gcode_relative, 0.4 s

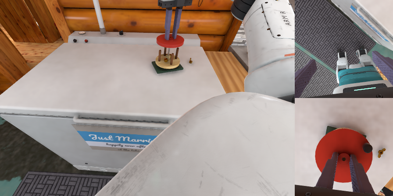R 486 -571 166, 0 0 -100, -41 -91 0, 27. L 367 65 411, 0 0 -100, 0 -100 0, 128. Base. Head -45 47. Camera 127 -57 398, 48 -48 -73, -71 -71 0

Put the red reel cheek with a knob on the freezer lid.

T1 G91 G1 X-12.7 Y28.2 Z17.7 A0.0 B0.0 C0.0 S0.0
